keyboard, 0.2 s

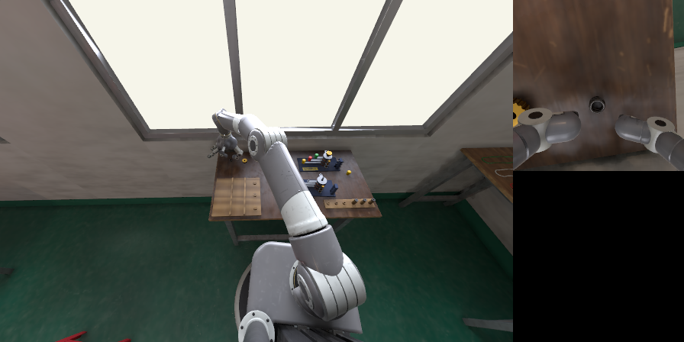R -163 800 695, 0 100 0, -97 0 23, 29, tips 0 -27 158, 30 123 159, 0 25 160, -30 125 157. Base. Camera 1595, 0 81 59, 100 0 0

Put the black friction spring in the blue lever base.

> f8 s1
